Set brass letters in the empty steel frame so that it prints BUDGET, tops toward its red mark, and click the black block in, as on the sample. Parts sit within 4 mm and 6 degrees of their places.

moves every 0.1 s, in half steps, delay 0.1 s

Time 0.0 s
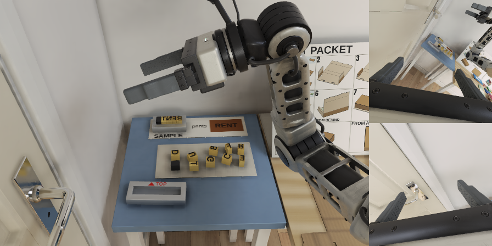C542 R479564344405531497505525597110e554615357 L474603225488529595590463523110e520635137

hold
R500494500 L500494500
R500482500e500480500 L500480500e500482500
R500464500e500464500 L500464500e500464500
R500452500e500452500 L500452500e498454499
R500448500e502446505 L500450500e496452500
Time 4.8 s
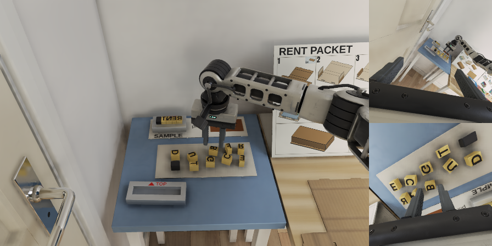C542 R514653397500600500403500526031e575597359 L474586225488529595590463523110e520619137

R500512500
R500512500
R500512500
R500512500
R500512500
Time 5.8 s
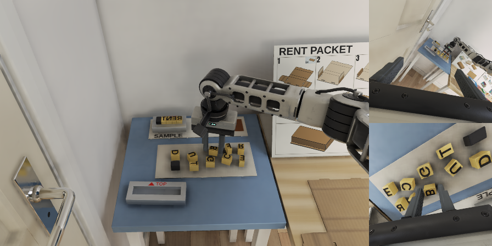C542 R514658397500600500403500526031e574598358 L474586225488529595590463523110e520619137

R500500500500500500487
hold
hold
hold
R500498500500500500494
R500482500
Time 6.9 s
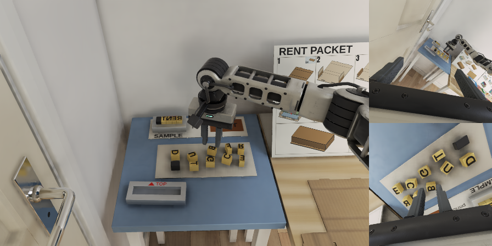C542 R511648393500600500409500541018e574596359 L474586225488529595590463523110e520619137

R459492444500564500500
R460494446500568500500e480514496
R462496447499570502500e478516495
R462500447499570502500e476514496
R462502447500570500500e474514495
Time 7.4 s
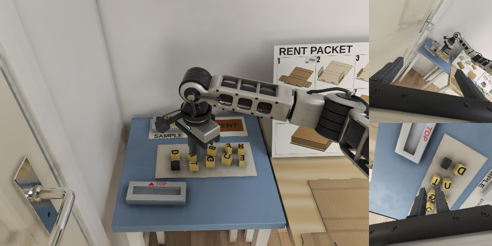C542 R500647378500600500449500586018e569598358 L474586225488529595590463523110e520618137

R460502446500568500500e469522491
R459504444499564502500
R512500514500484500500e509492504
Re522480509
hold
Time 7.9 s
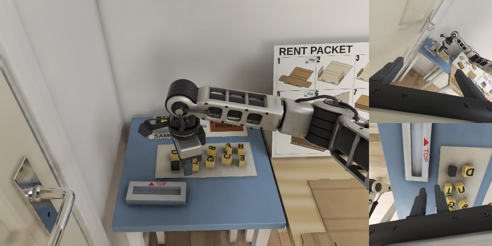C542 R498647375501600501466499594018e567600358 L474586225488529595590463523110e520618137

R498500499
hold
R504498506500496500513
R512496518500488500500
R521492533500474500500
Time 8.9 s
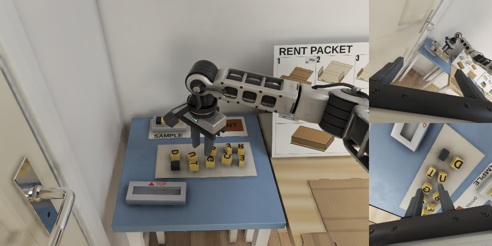C542 R508647390500600500422500562031e573595359 L474586225488529595590463523110e520618137

R533520551500444500500
R523528533502460501500
R511530515503476499500
R504522506501490498500e497510497
R499512502
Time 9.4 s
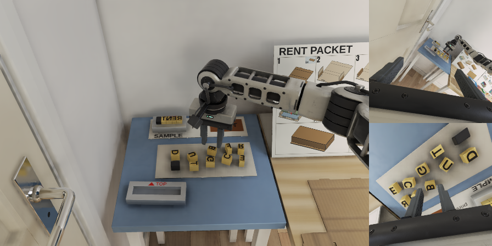C542 R513652398500600500406500534031e574595359 L474586225488529595590463523110e520618137

hold
hold
hold
R500502500
R501506498
R501510498499500502500
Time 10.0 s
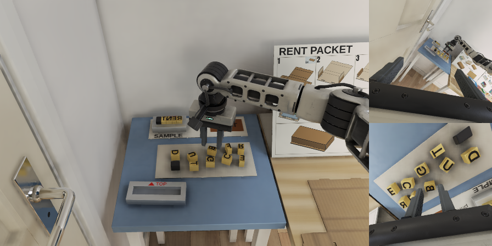C542 R513654398500600500406500534031e573596359 L474586225488529595590463523110e520618137

R501512498
R502512501
R500512500
R500512500
R500510500
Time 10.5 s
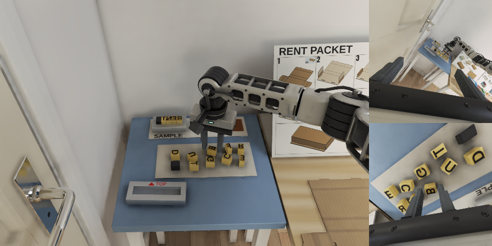C542 R513657397500600500406500534031e574598358 L474586225488529595590463523110e520618137

R500508500
hold
hold
hold
R500500500500500500487
hold
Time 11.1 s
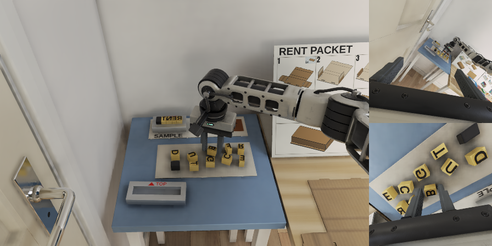C542 R513658397500600500406500534026e573598358 L474586225488529595590463523110e520618137

hold
hold
R500488500
R500468500500500500494
R494454493500508500500
R485454479500520500500
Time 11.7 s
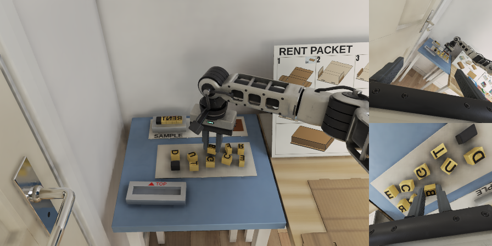C542 R513654397499600500406500535023e574596359 L474586225488529595590463523110e520618137

R475466461501536498500
R462480445500554500500
R455490438500568500500
R455494438498574499500e477512497
R457496438500574500500
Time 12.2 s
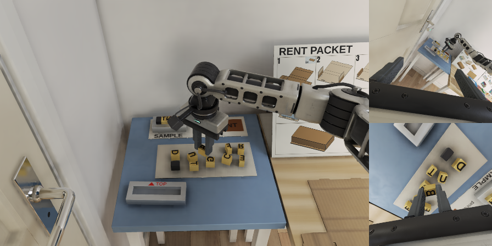C542 R505648386500600501426500568023e572596359 L474586225488529595590463523110e520618137

R457500438499574502500
R457502438499574502500
R454504435500572500500e461532486
R458508441500558500500
R467516456499540502500
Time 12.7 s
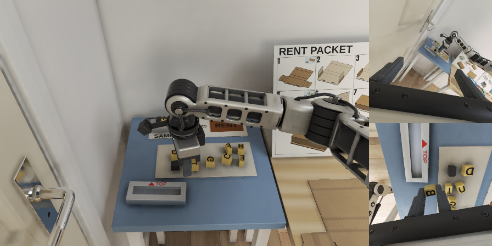C542 R492648368500600500490500600023e562603356 L474586225488529595590463523110e520618137

R483518473499522502500
R494516489
R499512497500502500500
hold
hold
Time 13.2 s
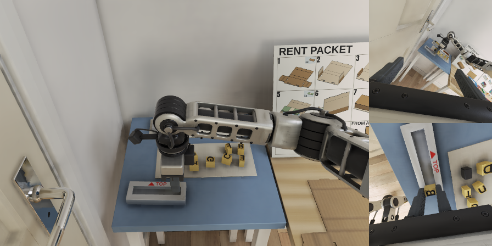C542 R489652363500600500505500600023e560606355 L474586225488529595590463523110e520618137

hold
R499500502
R499504502
R500508500
R500512500
R500512500
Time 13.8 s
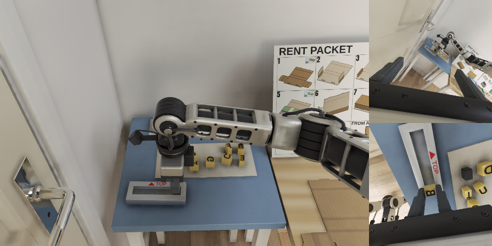C542 R489653363500600500505500600023e560607354 L474586225488529595590463523110e520618137

R500510500
R502512501
R503510499
R504508500
R502506501
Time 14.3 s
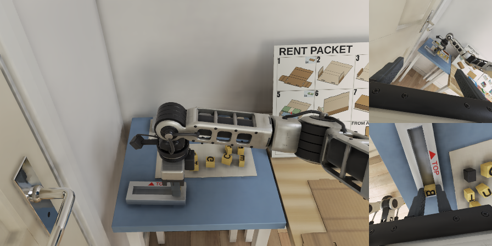C542 R489656363500600500505500600023e561607354 L474586225488529595590463523110e520618137

hold
hold
R502502501500500500514
R502502501500500500508
hold
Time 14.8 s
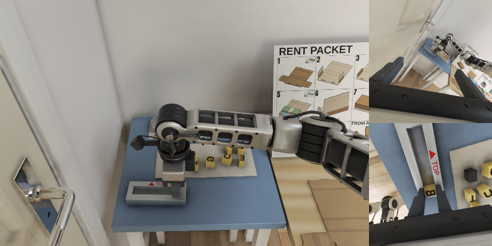C542 R489657363500600500505500600037e561608354 L474586225488529595590463523110e520618137

hold
R498498499
R498488499
R500474500500498500500
R502468505500486500500
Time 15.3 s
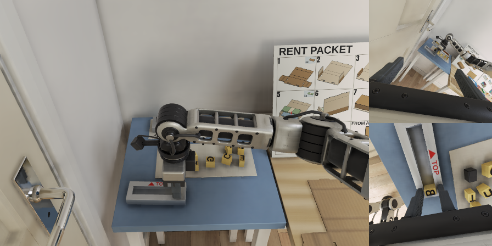C542 R489655363500600500504500600031e561606354 L474586225488529595590463523110e520618137

R505470513500470500500
R510478524500454500500e504480510
R512486533501440498500
R511492535499432497500
R511494535500432500500
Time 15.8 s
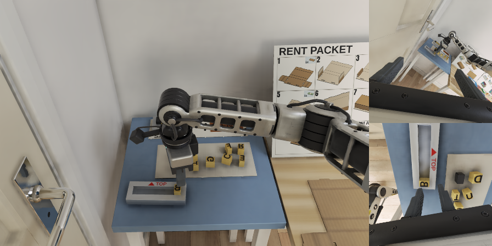C542 R491649369500600500466500594031e562600358 L474586225488529595590463523110e520618137

R512496533500432500500
R511498531500430500500e506482507
R509500530500430500500e507486505
R511500531500430500500e507484505
R513500531500430500500e507484505
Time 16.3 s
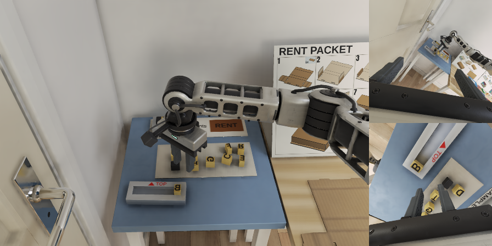C542 R494648377500600500417500555031e564595360 L474586225488529595590463523110e520618137

R511500531500430500500
R510502533500430500500
R510504533500432500500
R513506536500434500500
R513508536500436500500
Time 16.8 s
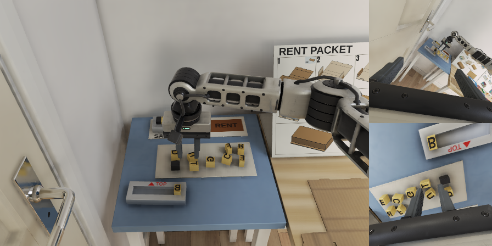C542 R497649386500600500400500495031e565591361 L474586225488529595590463523110e520618137

R510514528500448500500
R505518519500464500500
R502518510500480500500
R501514503
R500508500
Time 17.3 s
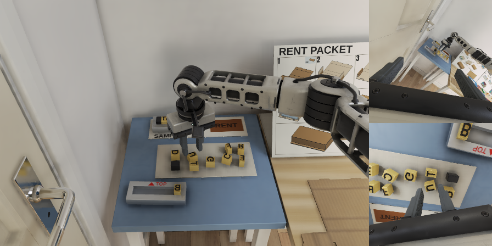C542 R499652392500600500408500461031e564591360 L474586225488529595590463523110e520618137

R500504500
hold
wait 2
R501502498
R503508499502500501500
R503510499
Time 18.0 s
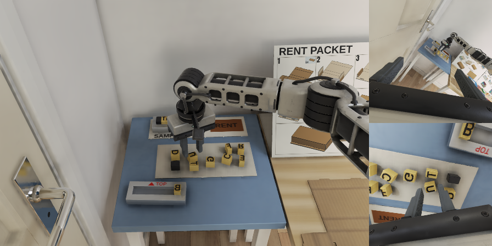C542 R499654391500600500408500461031e564592360 L474586225488529595590463523110e520618137

R500512500
R500512500
R500512500
R500512500
R500510500
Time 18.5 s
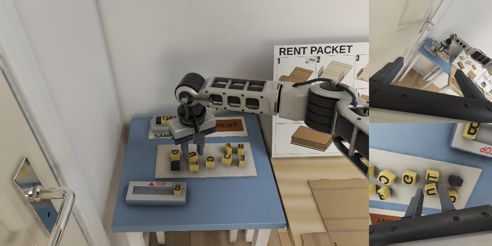C542 R499657391500600500408500461031e564593360 L474586225488529595590463523110e520618137

R500506500
hold
hold
R500500500500500500487
hold
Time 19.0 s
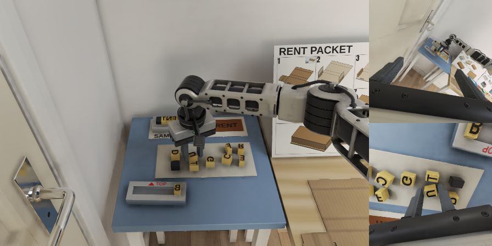C542 R499658391500600500408500461031e564594360 L474586225488529595590463523110e520618137

hold
hold
hold
R500486500500500500494e500502500
R500466500
R499456497500508500500
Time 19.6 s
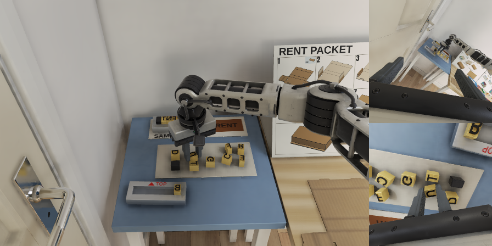C542 R499657391500600500408500461023e564594360 L474586225488529595590463523110e520618137

R498458495500520500500
R493466486500538500500
R485472474498556499500
R481478468500566500500
R482488466500570500500
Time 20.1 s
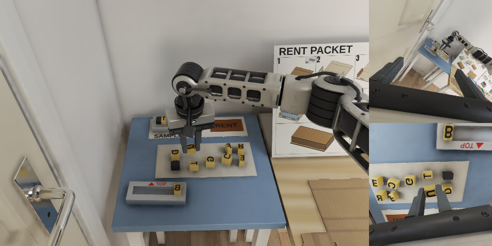C542 R497647387500600500400500493023e564590361 L474586225488529595590463523110e520618137

R482494464500572500500e492520494
R480494465500574500500
R481496468500574500500
R483498469500572500500
R483500469499572502500
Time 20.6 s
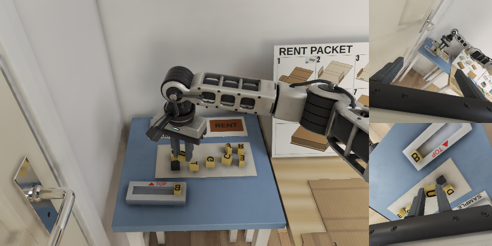C542 R493645379500600501414500551023e562594360 L474586225488529595590463523110e520618137

R484500467499572502500e487526490
R482500466500572500500e481530488
R480502465498572499500e479528487
R479502463500570500500e479526487
R480504461500568500500e484514491
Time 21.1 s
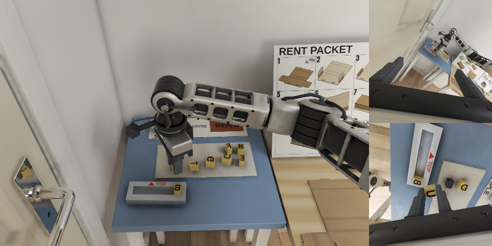C542 R488645371500600500463500593023e558601357 L474586225488529595590463523110e520619137

R484510467500554500500e489506495
R487516479500534500500e493506495
R494518489500518500500
R497514497
R500510500
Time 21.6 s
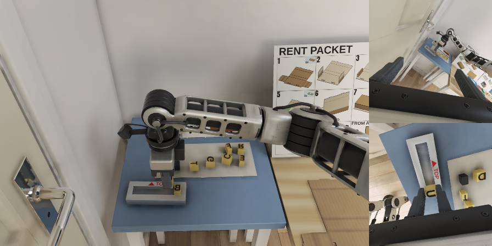C542 R484648364500600500504500600023e555603355 L474586225488529595590463523110e520618137

hold
hold
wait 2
R501502498
R501504498
R501508498
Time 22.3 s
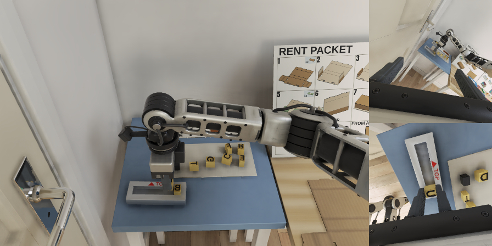C542 R484650363500600500505500600023e555604355 L474586225488529595590463523110e520618137

R501510498
R502512501
R502512501500502500500
R500512500
R500510500
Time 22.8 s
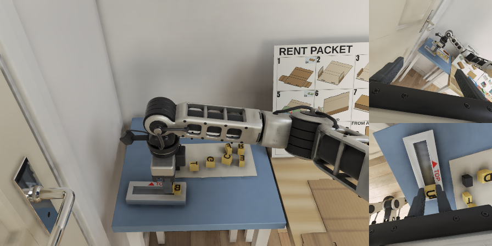C542 R484653363500600500505500600023e555605354 L474586225488529595590463523110e520618137

R500510500
R500510500
R503512499
R504508500
R503506499
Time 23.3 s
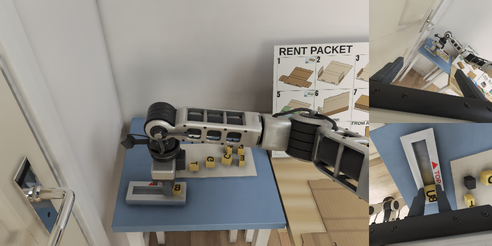C542 R484656363500600500505500600023e556606354 L474586225488529595590463523110e520618137

hold
hold
hold
R502502501500500500515
R502502501500500500508
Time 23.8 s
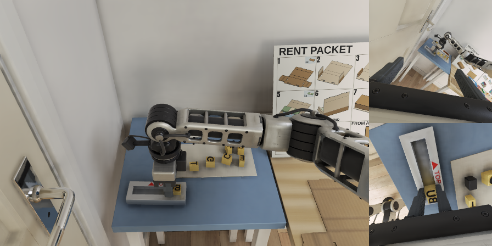C542 R484656363500600500505500600028e556606354 L474586225488529595590463523110e520618137

R500500500
hold
R500490500
R500476500498498499500
R501466507500486500500
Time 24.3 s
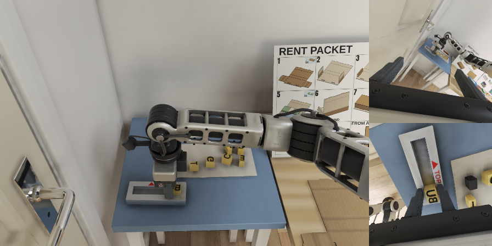C542 R485656363500600500505500600031e556606354 L474586225488529595590463523110e520618137

R500468520500468500500
R501476533500452500500
R504484543500438500500
R504490547500428500500e498484506
R504496547500426500500
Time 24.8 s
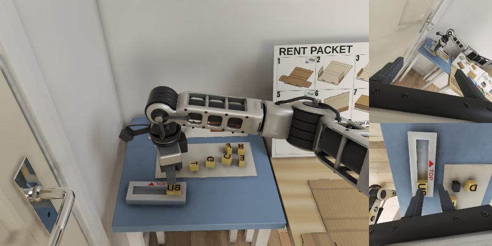C542 R485649370500600500472500596031e556600357 L474586225488529595590463523110e520618137

R503498545500426500500
R504498543500426500500
R504500543500426500500
R504502543500424500500
R505504545500426500500
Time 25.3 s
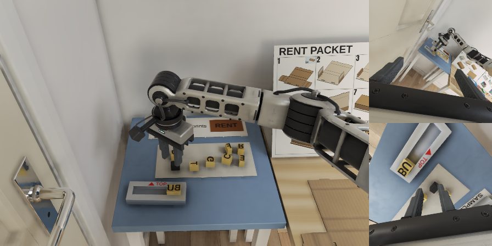C542 R486648383500600500414500551031e553596358 L474586225488529595590463523110e520618137

R505506550502428501500
R503512545502436501500
R501518533500450500500
R500520520500470500500
R501518509
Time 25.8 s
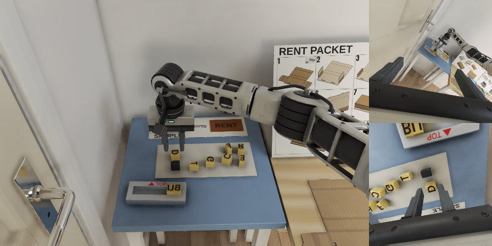C542 R487651393500600500400500500031e550595357 L474586225488529595590463523110e520618137

R501512503
hold
R500502500500498500500
hold
R500500500500500500500
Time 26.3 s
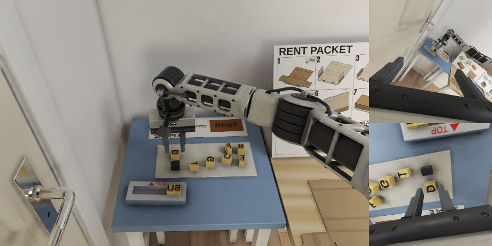C542 R487654394500600500400500494031e549596357 L474586225488529595590463523110e520618137

R500502500
R501506498
R499510497
R498512499
R500512500
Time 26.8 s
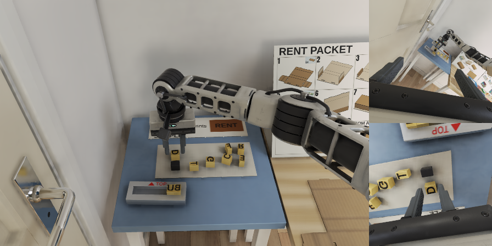C542 R487655394500600500400500495031e549597356 L474586225488529595590463523110e520618137

R500510500
R500510500
R500512500
hold
hold
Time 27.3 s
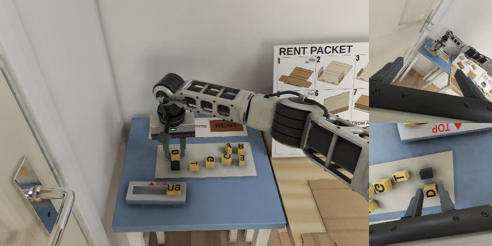C542 R487658394500600500400500495031e548598356 L474586225488529595590463523110e520618137

hold
R500500500500500500487
hold
hold
hold
R500494500500500500494
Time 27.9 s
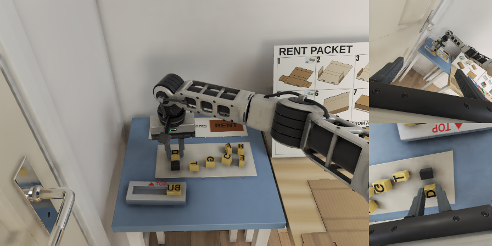C542 R487658394500600500400500495023e548598356 L474586225488529595590463523110e520618137

R500476500
R500458500500504500500e502492505
R499454497500514500500
R497462488500528500500
R492468473500546500500
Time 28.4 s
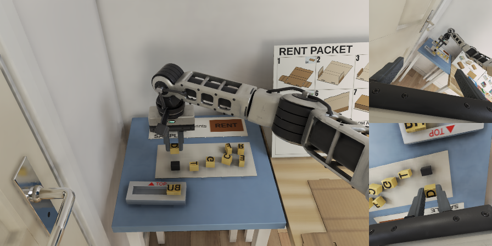C542 R487649393500600500400500505023e550595357 L474586225488529595590463523110e520618137

R490474461500560500500
R489484459500566500500
R489492459500568500500
R490496457498570499500
R489496459498572499500e499518493
